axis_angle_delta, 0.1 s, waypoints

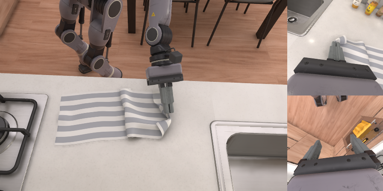R 341 13 605, 0 0 -100, 0 100 0, 94. L 266 855 418, 47 71 -53, 84 -55 0, 2. Camera 533 1007 972, -38 -36 -85, -73 69 3

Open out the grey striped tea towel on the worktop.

right position: 0.0 0.0 0.0
left position: -4.3 3.7 -0.5; rotation: 0.12 0.09 -0.99 2.0; gripper: 0.1
